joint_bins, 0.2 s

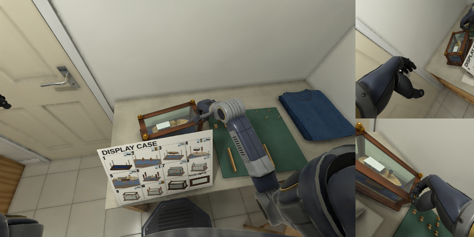R joints 65 18 -75 105 16 -71 4, 476 -177 978, 3 0 -100, 98 21 3, 0, tips 12 39 122, 22 45 120, 5 59 122, -10 42 56, -22 42 51. L joints 94 67 -45 102 99 -94 -28, 372 414 1260, 18 -11 -98, -85 49 -21, 66, tips 15 -6 125, 21 -87 125, 4 -87 125, -12 -88 122, -27 -89 109. Torso joints 728. Base. Head -9 56. Camera 95 -7 1577, 55 -8 -83, -15 -99 0

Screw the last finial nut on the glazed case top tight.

108 119 134 130 79 116 191 0 128 128 128 128 128 128 128 128 128 127 129 127 128 128 128 128 128 128 128 128 128 128 175 128 128 128 128 128 128 128 128 128 128 128 128 128 128 128 128 128 128 128 128 128
